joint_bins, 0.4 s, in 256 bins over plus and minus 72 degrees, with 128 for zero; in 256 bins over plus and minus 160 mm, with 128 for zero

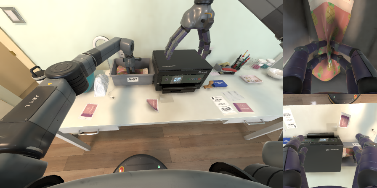R joints 107 55 -78 89 -80 115 127, 567 -244 356, 0 0 -100, 0 100 0, 151, tips 22 -87 176, 22 87 176, -22 87 176, -22 -87 176. L joints 87 8 -90 31 -97 72 -157, 868 43 60, 28 -1 -96, -96 4 -28, 5, tips 22 7 174, 22 -17 174, -22 -14 173, -22 9 172. Torso joints 503. Camera 129 -5 572, 66 -4 -75, -6 -100 0

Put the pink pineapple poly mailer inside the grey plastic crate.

128 128 128 128 128 128 128 255 128 128 128 128 128 128 128 128 128 128 128 128 125 127 127 126 128 125 127 0 128 128 128 128 128 128 128 128 128 128 128 128 128
